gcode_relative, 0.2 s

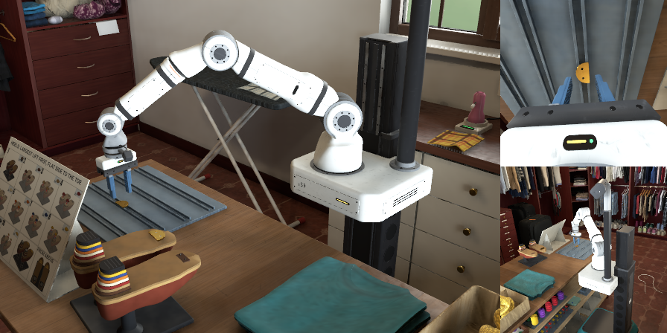R 582 -407 62, -1 0 -100, 100 0 -1, 42. Base. Camera 1305 980 806, -61 -68 -41, -74 68 -2

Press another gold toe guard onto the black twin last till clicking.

G4 P0
